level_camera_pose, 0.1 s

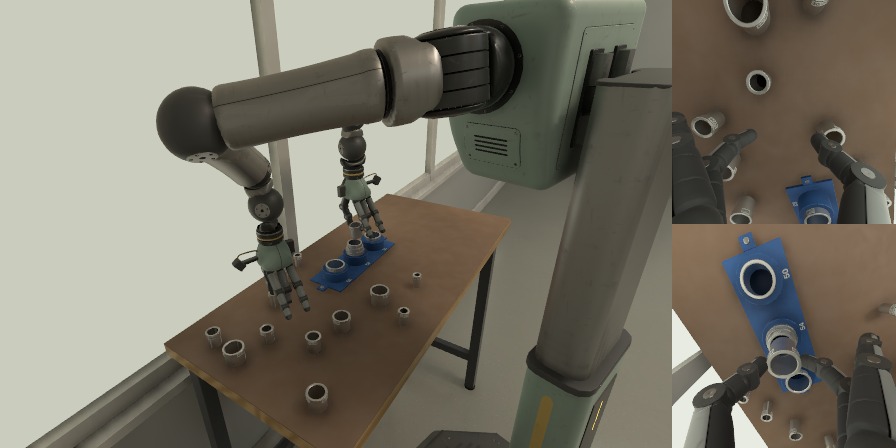R 35 513 1043, 2 100 -2, 63 -2 -77, 34, tips 0 -27 144, 23 88 141, 0 25 146, -23 88 141. L -166 557 765, 1 100 -2, -54 2 84, 62, tips 0 40 145, 23 -103 129, 0 -39 147, -23 -102 129. Base. Camera 645, -2 44 90, 100 5 0
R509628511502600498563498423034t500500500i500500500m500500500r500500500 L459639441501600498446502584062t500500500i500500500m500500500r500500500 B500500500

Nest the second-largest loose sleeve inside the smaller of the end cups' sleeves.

R509630511501600499563498423019t500509497i500502499m500486496r500502499 L451640430501600498447502585062i500501501
